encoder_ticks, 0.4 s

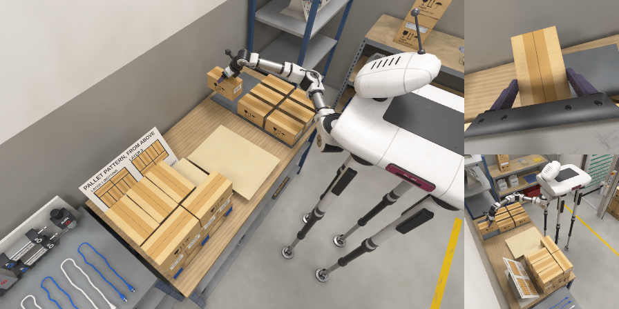R joints 52 94 -77 82 -108 74 33, 934 -119 1097, 57 -3 -82, -3 -100 2, 95. Torso joints 684. Base. Camera 170 827 2081, 34 -45 -83, -80 -60 0
2638,3114,1174,2982,824,2895,2423,95,684,0,0,2048

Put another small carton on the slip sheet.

2604,3144,1183,3108,815,2948,2571,90,684,0,0,2048
